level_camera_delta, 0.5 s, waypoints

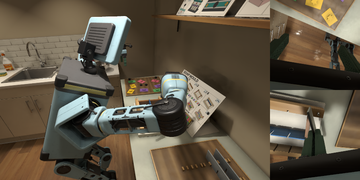R 175 511 638, 0 100 0, 48 0 -88, 3. L -122 393 1203, 0 100 0, 33 0 -94, 110. Base. Camera 674, -2 49 87, 100 4 0

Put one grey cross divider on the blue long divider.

R461515578500546500497 L500500500
